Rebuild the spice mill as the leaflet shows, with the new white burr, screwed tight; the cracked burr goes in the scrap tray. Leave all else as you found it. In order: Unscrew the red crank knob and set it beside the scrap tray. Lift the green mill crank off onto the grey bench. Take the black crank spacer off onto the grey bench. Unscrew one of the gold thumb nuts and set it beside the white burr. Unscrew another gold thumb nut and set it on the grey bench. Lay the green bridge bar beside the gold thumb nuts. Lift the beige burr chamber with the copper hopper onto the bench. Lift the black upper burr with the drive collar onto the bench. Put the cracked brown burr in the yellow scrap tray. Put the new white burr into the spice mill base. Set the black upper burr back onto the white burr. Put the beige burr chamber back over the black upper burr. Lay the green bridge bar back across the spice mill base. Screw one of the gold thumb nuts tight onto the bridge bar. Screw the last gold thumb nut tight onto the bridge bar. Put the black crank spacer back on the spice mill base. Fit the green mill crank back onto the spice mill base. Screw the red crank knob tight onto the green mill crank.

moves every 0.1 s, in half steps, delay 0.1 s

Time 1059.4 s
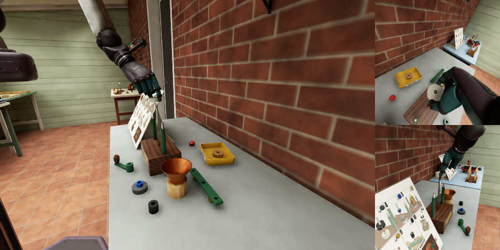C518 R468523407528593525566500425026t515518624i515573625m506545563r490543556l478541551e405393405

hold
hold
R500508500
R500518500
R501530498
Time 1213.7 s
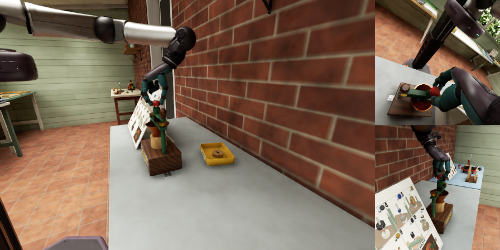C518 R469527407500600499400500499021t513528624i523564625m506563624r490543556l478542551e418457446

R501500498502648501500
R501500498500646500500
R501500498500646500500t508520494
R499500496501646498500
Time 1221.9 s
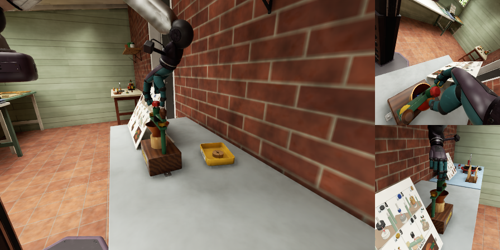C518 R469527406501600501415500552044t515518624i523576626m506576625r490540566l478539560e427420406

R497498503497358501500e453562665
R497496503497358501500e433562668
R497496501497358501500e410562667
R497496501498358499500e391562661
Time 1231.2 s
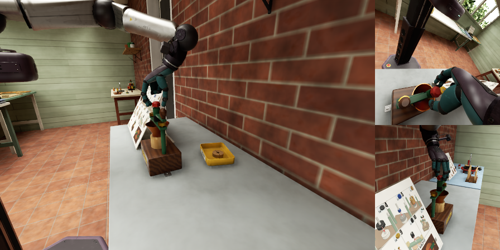C518 R469528406500600501403500523044t515518624i524576626m506576625r490541566l479539560e422448438

R497498501498364499500
R498498499498360499500e421512586
R498498499498360499500
R498498499497358501500
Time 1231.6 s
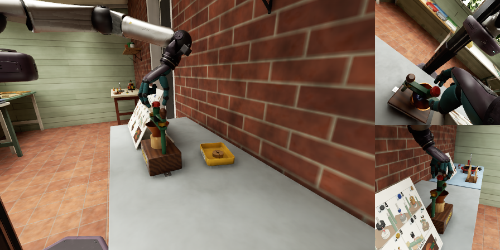C518 R469528407501600501414501449044t515518624i524576626m506576625r490541566l479539560e413450450

R498496499497358501500
R496496499498358499500e389472568
R496496499498360499500
R497498497498360499500
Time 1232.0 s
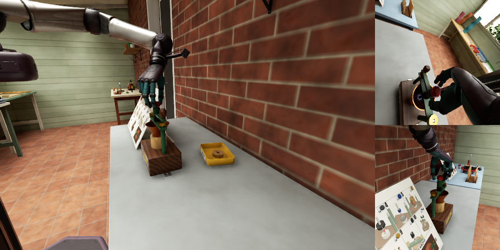C518 R469528407500600501468501405044t515518624i524576626m506576625r490541566l479539560e396448463

R499498497497360497500
R499498496499364497500
R497500495499368497500
R495500494499382497500
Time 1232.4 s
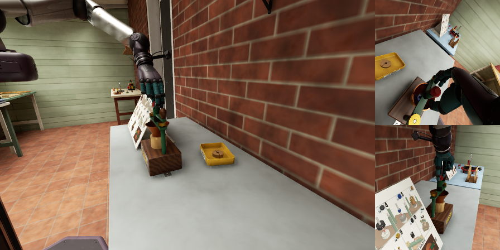C518 R469528407499600501554502416044t515518624i524576626m506576625r490541566l479539560e385433465

R497498497499394497500
R498494499499406496500
R501492503501410496500e579396282
R503490503503410497500
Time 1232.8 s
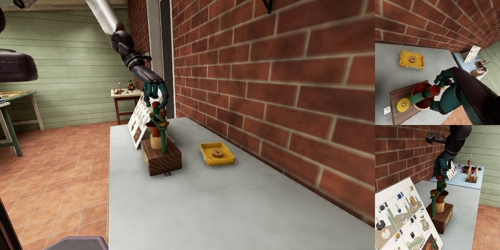C518 R468529406498600499592501462044t515518624i524576626m506576625r490541566l479539560e398405438

R503492505503410497500
R501492503503414497500
R499494502503418497500
R498494499504422499500
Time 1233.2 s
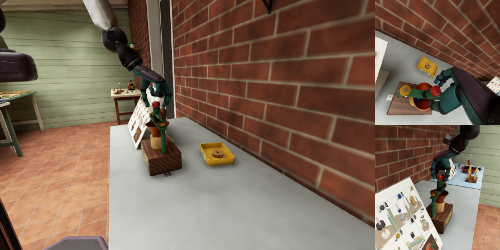C518 R468529407499600498599501511044t515518624i524576626m506576625r490541566l479539560e408395405

R498496499504424499500
R498496499504428499500
R499498497503432499500
R501496496503436499500
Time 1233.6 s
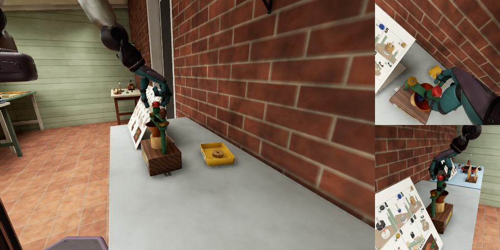C518 R468529407499600499585501552044t515518624i524576626m506576625r490541566l479539560e410398373

R504492493501438498500e467650263
R506488494503436497500e463676296
R504488495503424497500e468696341
R501492498504410499500
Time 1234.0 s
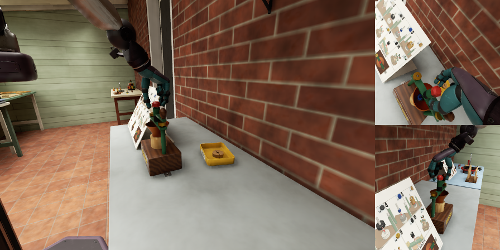C518 R468528407500600499560501580044t515518624i524576626m506576625r490541566l479539560e407419336

R501494498502392501500
R498496499502378501500
R497498501502366501500e561606538
R497500503502362501500
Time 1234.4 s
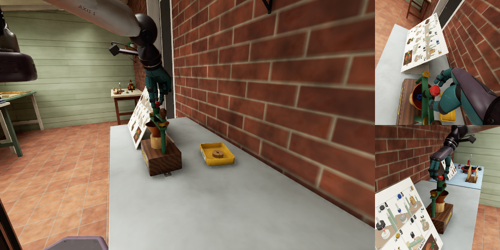C518 R469528406500600499503501600044t515518624i524576626m506576625r490541566l479539560e407449323

R497500503500360500500e589550591
R497500503499358502500
R497500503497358501500
R497498503497358501500e576496618
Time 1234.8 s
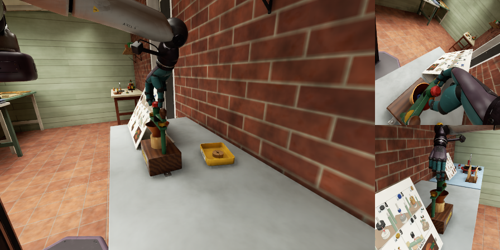C518 R469528406501600501438500578044t515518624i524576626m506576625r490541566l479539560e419459335

R497498503498360499500e566474617
R497496503498360499500
R497496501496360499500e541440603
R497494501496358499500
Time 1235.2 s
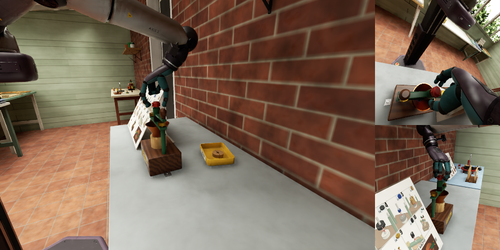C518 R469528406500600502400500499044t515518624i524576626m506576625r490541566l479539560e430457353

R499496502496380499500t500512500i500487500m500489500
R499496502496420499500
R500496500496460499500t500512500i500486499m500488500
R498496499498484499500m500495500
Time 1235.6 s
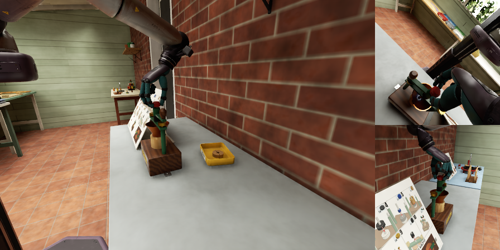C518 R469528407499600501419500441025t515526625i524566626m506566625r490541566l479539560e434448363

Rt500501499i500497499m501500500
Rt500509497i499494498m500498498r500500499l500500499
Rt501517495i498491497m500494497r500500497l500500497
R498498499t502521493i498488496m500491496l501500497
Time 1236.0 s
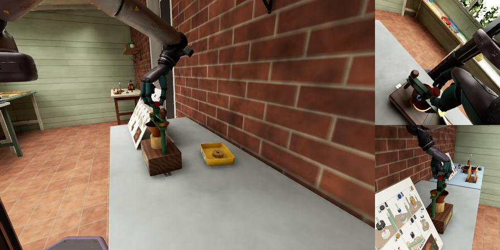C518 R469528407499600500422500438023t515527624i524565626m506565625r490541565l479539559e434447364

Rt502520494r500500497
Rt502520494r500500497l501501498e500484508
Rl500500498e499468516
Rr500500497l500500498e499460523
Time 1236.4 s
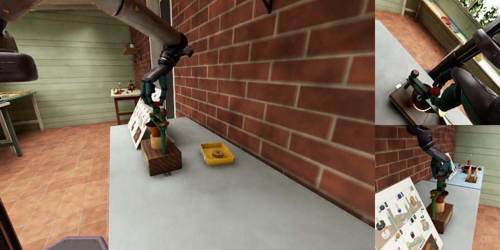C518 R469528407499600500422500438021t515528624i525564626m506564625r490541561l479540556e434447365

R498498499500532500500r500500497l500500498
R498498499501578498500
R498498499500616500500t503520494r500501497l500501498
R499498497500634500500e484520438
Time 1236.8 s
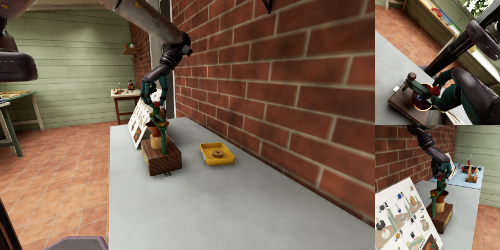C518 R469528407500600500413500451021t514528624i525564625m507564625r490540559l479540554e434443366

R498498499500640500500
R499498497500642500500t505520494m499491497r499501499l500501499
R498498499502642501500e449494396
R498498499502644501500
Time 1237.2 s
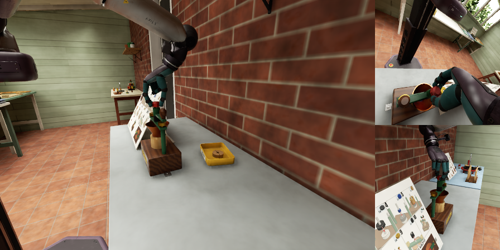C518 R469528406500600499407501536021t514528624i525564625m506564625r490542557l478541552e430445355

R498498499503644499500
R498498499503644499500
R498498499503642499500
R496498499503642499500
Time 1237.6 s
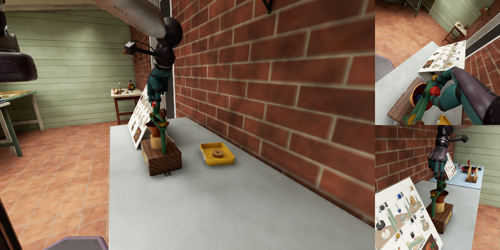C518 R469528407500600499462501593021t516528624i525564626m506564625r490542556l478542552e419440339

R496498499501642498500
R496498501501644498500
R496500501501640498500
R496500501501636498500
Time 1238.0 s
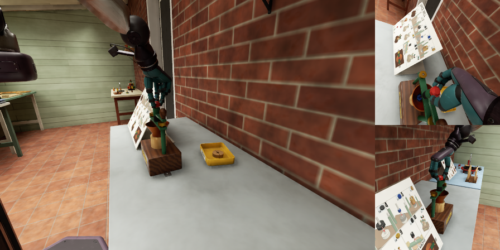C518 R469528407499600499542501591021t516528624i525564625m506563624r490542556l478542552e409423335

R496500501501628498500
R496498499501618498500
R498498499499612497500
R498498499497602497500
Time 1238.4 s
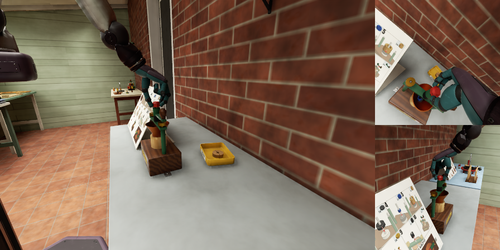C518 R469528407499600501592501540021t515528624i525564625m506563624r490542556l478542552e410401363

R498498499496596499500e489472702
R498498499496590499500
R498498499498582499500
R498498499496572499500
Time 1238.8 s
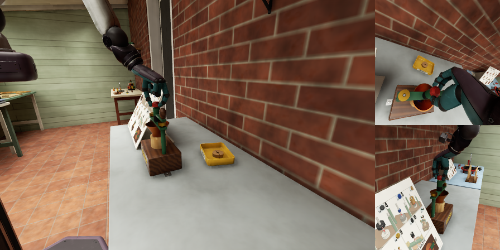C518 R469528407499600501599501486021t515528624i525564625m506563624r490542556l478542552e409395395

R500498500499564497500t505520494i497488497m500493498r500501499l500500499e471516625
R500498500499560497500e484514572
R500498500498558499500e504510514
R500498500498574499500e525512472
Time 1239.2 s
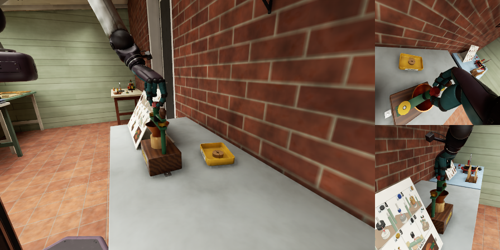C518 R469528407501600501587499450021t515527625i524564626m506563625r490543556l478542551e405397417

R501498498499600502500
R500500500501624503500
R498500499501636503500
R497500501501642503500
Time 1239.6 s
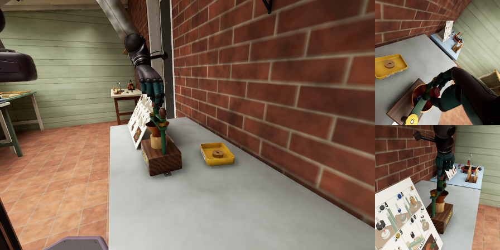C518 R469528406502600500545499411021t515526625i523563626m506562625r490543555l478542551e410400413

R497500501501642503500
R499500502501642503500e569572454
R500500500501642503500t506523493e575576413
R500500500503642503500e576582377
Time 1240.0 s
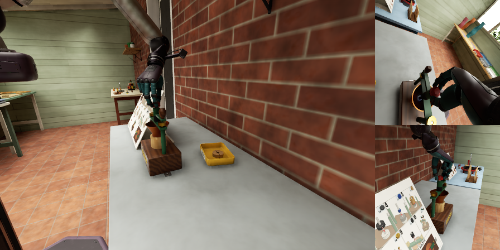C518 R469528407501600499466500406021t515528624i523564626m506563625r490543555l478542551e419410411

R501500498504642501500e566584357
R501500496502642501500t504520493i498487496e548584345
R501500496502642501500e532582338
R499500496502642501500e513578332
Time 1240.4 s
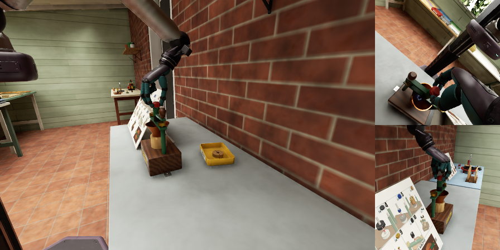C518 R469528407501600500408501460021t516528624i524565626m506563625r490543555l478542551e430422390

R499500496502642501500e492574326
R499500496502644501500e470570321
R499500496502644501500e449566321
R497500495502644501500e430566323
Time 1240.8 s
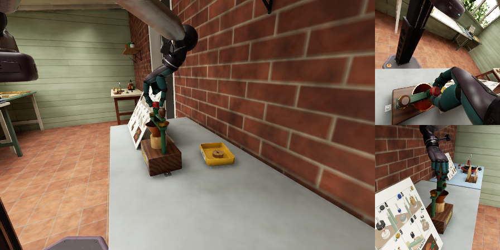C518 R469528407500600499408500539021t516528624i524564626m506563625r490543555l478542551e430434363

R497500497503644499500e414564333
R497498497503644499500e407530360
R497498497501642498500
R496498499503614499500
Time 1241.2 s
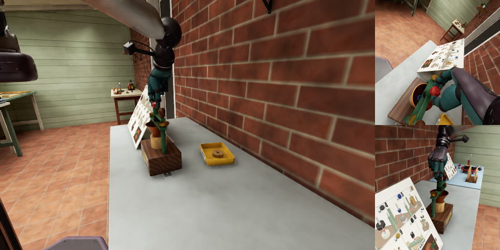C518 R469528406499600499466500594021t513529624i524564626m506564625r490543555l478542551e418443336

R496498499503570499500
Rt509519494m499491496
R498498499501510498500
Rt512519494
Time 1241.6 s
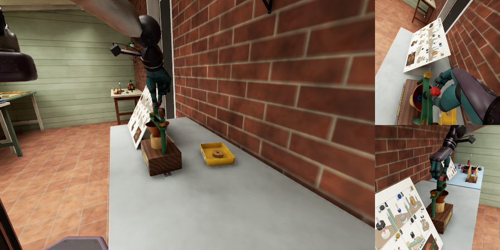C518 R468528406499600501505499600021t511529624i524564626m506565625r490543555l478542551e410438328

hold
R498498499499510497500
R498498499498536499500e486472498
R498498499498558499500e478458497
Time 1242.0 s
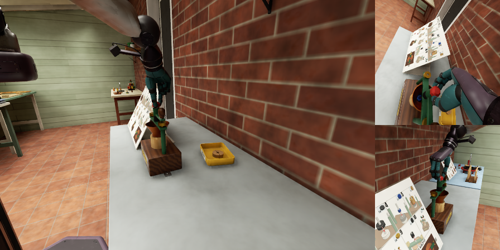C518 R469528406500600500508500600021t512529624i524564626m505564625r490543555l478542551e409437328

R498498499500552500500
Rt512520494
hold
hold
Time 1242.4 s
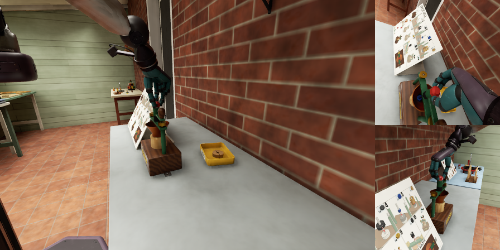C518 R468528406500600500532500595021t512529624i524564626m505565625r490543555l478542551e407432328

hold
R498500499498534499500
R498500499498560499500
R498498499500558500500
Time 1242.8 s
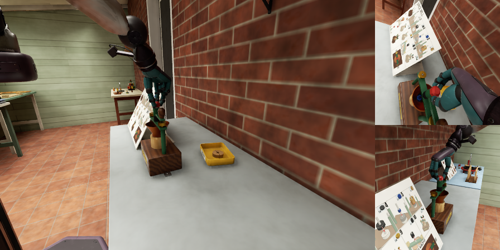C518 R469528406500600500540500592021t512529624i524564626m505565625r490543555l478542551e407431328

R498498499501536498500
hold
Rt508519494m500489496
hold
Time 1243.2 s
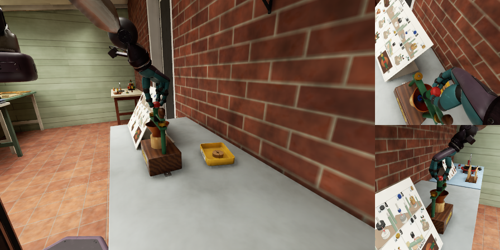C518 R468528407500600500558500582020t517529624i524562626m505565625r490543555l478542551e407419336

hold
Rt504510497i499495498m500494498
R501496496t499500500i500500501m499500500
Rt500498500i500502500m500502500
Rt500496500i499504500m500504500
Rt499490500i500512499m500510500r500499502l500499501
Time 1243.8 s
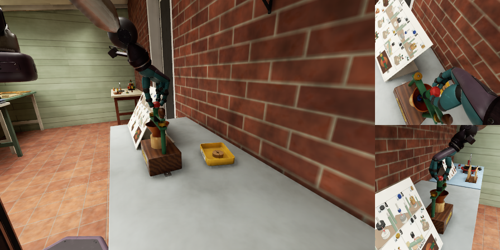C518 R468528407500600500558500581023t517527624i525564627m505567626r490543555l478542551e407419336

Rt499490500i499514499m500510500r500498506l501497503
R497500501t498493500i499512499m501506500r500499505l501498505
Rt499498500i499503500m501501500r500498504
R497486503i500498500r500499505
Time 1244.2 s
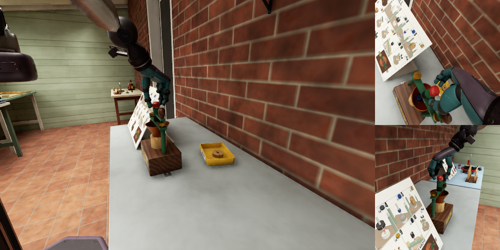C518 R469528406500600500559500581045t516518624i524578625m506577626r490541560l478539554e407419336

R497462501r500499505l500501503
R494434500t500498500i501500500m500501500r500501503
R484414497i500501500r500500502l500500502
R466410496t500492500i500507500m500508500r500500501l500500501
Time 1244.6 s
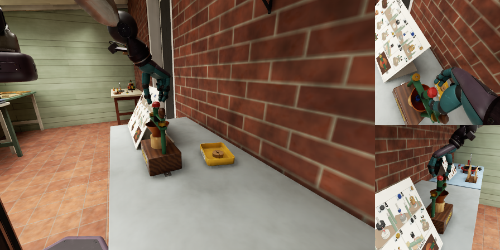C518 R469523406500600500559500581044t515518624i524576625m506576626r490540565l478540557e404416336

R445414493
R427422492t500490500i500510500m500510500l501500501
R415426490t500492500i500508500m500508500
R415434490t500491500i500509500m500509500
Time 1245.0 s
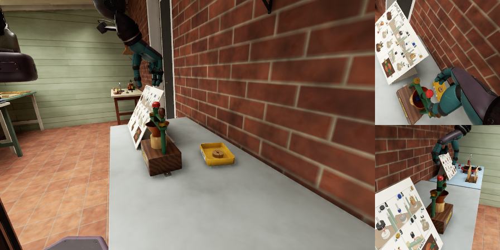C518 R462509405501600500559500581060t515510624i524584625m506584626r490540566l478540559e393406335

R425444491t500493500i500507500m500507500l500499501
R444462493
R468478494
Rt500499500
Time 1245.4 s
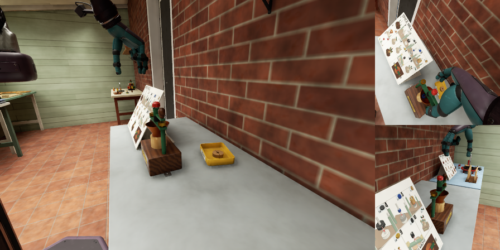C518 R449499404501600500559500581079t515500624i524594626m506594626r490540566l479539560e378399333

hold
hold
R499500502
hold
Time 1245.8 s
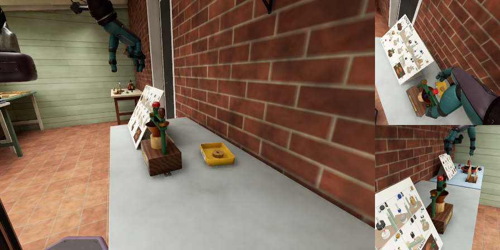C518 R447498403501600500559500581080t515499624i524594626m506594626r490540566l478539560e376398333

hold
hold
hold
hold
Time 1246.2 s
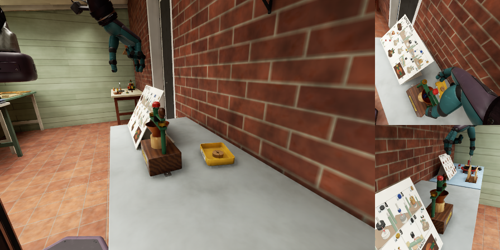C518 R447498403500600500559500581080t515499624i524594626m506594626r490540566l478539560e376398333

hold
hold
hold
hold
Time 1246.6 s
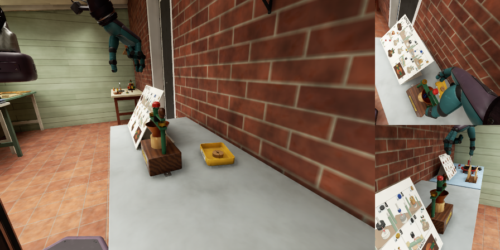C518 R447498403500600500559500581080t515499624i524594626m506594626r490540566l478539560e376398333

done
